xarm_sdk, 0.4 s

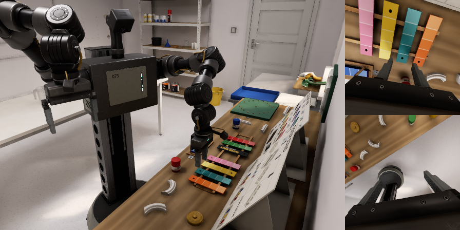R 472 -365 334, 0 0 -100, 0 -100 0, 110. L 576 70 67, 0 0 -100, 31 -95 0, 50. Base. Camera 1125 -531 622, -71 58 -40, 63 77 0
right.set_servo_cartesian([472.0, -365.0, 334.0, -180.0, 0.0, 0.0])
right.set_gripper_position(850)
left.set_servo_cartesian([576.2, 70.1, 67.4, 179.9, 0.1, 17.8])
left.set_gripper_position(389)
base.move(0.0, 0.0, 0.0)

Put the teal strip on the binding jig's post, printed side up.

left.set_servo_cartesian([574.3, 69.8, 45.3, 180.0, 0.1, 17.6])
base.move(-0.1, 0.0, 0.0)
